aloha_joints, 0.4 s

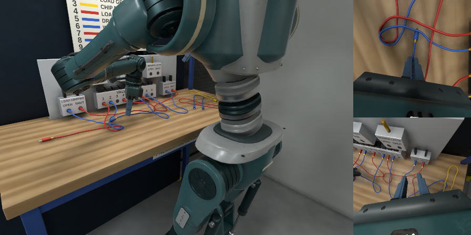R joints 50 68 -41 119 72 -73 17, 488 -277 237, 51 24 -82, 44 -90 1, 26. L joints 56 24 -76 97 51 -101 131, 437 110 39, 7 20 -98, 90 -44 -2, 4. Torso joints 483. Base. Camera -289 499 345, 68 -63 -38, -67 -74 3
[0.982, 0.427, -1.328, 1.693, 0.893, -1.771, 2.279, 0.04, 0.872, 1.185, -0.717, 2.069, 1.257, -1.278, 0.305, 0.23, 0.483, 0.000, 0.000, 0.000]

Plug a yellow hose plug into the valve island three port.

[0.947, 0.327, -1.395, 1.739, 0.836, -1.784, 2.287, 0.00, 0.871, 1.185, -0.717, 2.069, 1.256, -1.277, 0.305, 0.23, 0.483, 0.000, 0.000, 0.000]
